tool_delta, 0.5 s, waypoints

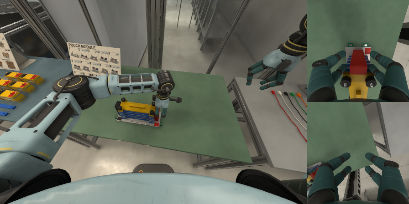R 440 307 322, 0 100 0, 85 0 -53, 33, tips 19 -25 131, 19 25 131, -19 25 131, -19 -24 131. L 44 503 299, 0 100 0, -17 0 -99, 54, tips 19 35 130, 19 -35 131, -19 -35 131, -19 36 131. Base. Head 0 54. Camera 621, 0 81 58, 100 0 0

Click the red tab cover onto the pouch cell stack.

R500500500500500500501t500500500i500500500m500500500r500500500 L478507427500500499516t500508500i500492500m500492500r500507500 B500500500
